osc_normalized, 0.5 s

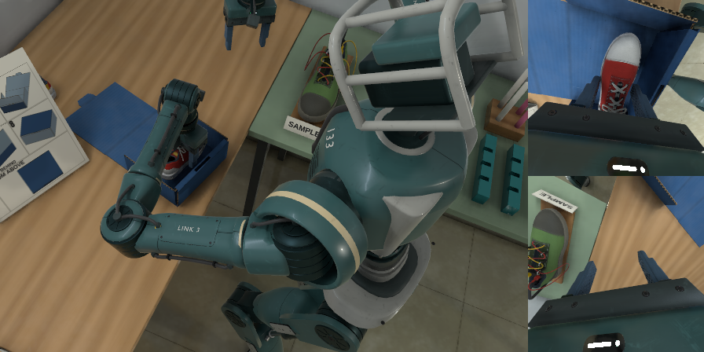R 482 -182 1021, 0 0 -100, 59 81 0, 75. L 443 82 859, 0 0 -100, -100 -5 0, 55. Base. Camera -32 585 1838, 25 -50 -83, -78 -61 13

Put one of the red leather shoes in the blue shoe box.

[0.000, 0.000, 0.000, 0.000, 0.000, 0.000, -0.36, -0.014, 0.006, -0.076, 0.000, 0.000, 0.000, 0.11, 0.000, 0.000, 0.000]
